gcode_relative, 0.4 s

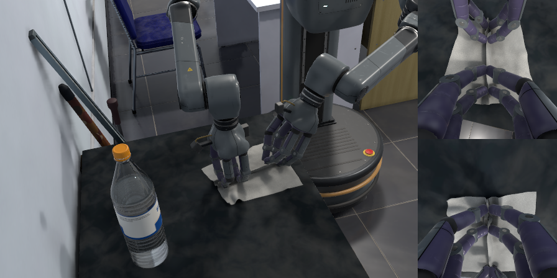R 651 -534 19, 0 0 -100, -98 -19 0, 0, tips 22 -6 176, 22 11 176, -22 9 176, -22 -7 176. L 623 -407 31, 11 -57 -81, -98 -20 0, 0, tips 22 4 177, 22 -8 178, -22 -8 176, -22 11 176. Camera 1479 -692 817, -78 11 -62, 21 97 -10

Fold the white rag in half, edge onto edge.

T1 G91 G1 X0.4 Y0.4 Z9.5
T2 G91 G1 X0.2 Y0.6 Z8.6
